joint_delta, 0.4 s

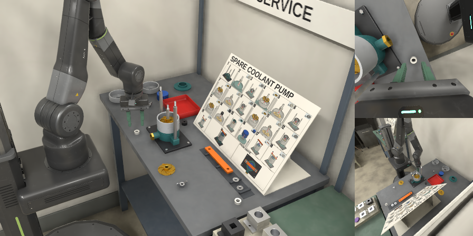R joints -29 31 121 0 27 -41, 358 90 53, 0 0 -100, -94 35 0, 40. Torso joints 466. Base. Camera -43 -1059 873, 38 74 -55, 89 -46 0

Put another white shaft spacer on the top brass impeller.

R503552503500446496500 B500500500
